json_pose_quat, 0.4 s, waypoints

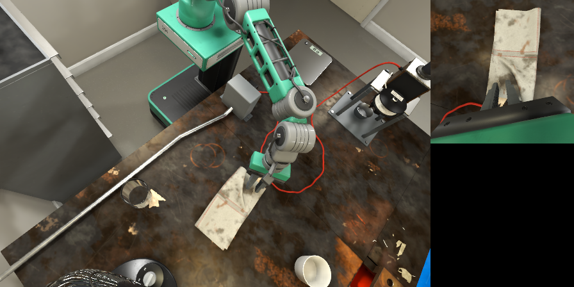R 389 639 877, 25 13 -96, 46 -89 0, 20. Camera 657 576 1579, -36 -17 -92, -70 69 15
{"arm": {"position": [0.389, 0.639, 0.877], "rotation": [0.032, -0.962, -0.234, -0.136], "gripper": 0.020}}

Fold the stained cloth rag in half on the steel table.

{"arm": {"position": [0.392, 0.634, 0.875], "rotation": [0.033, -0.962, -0.234, -0.135], "gripper": 0.010}}
